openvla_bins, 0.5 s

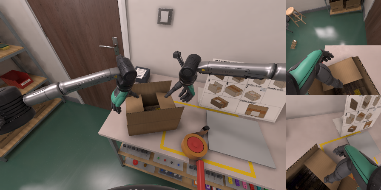R 161 5 604, -46 59 66, 84 3 55, 89, tips 15 -5 124, 21 99 126, 4 98 126, -13 100 121, -28 99 105. L -75 31 579, 38 41 83, 87 -46 -17, 89, tips 15 6 124, 21 -99 125, 4 -99 125, -12 -99 122, -27 -98 106. Base. Head 0 45. Camera 1433, 0 -69 -72

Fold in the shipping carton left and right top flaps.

131 151 154 128 150 147 236 128 128 128 128 128 128 128 128 128 128 128 128 128 128 128 125 150 156 128 143 152 236 128 128 128 128 128 128 128 128 128 128 128 128 128 128 128 128 128 128 128 128
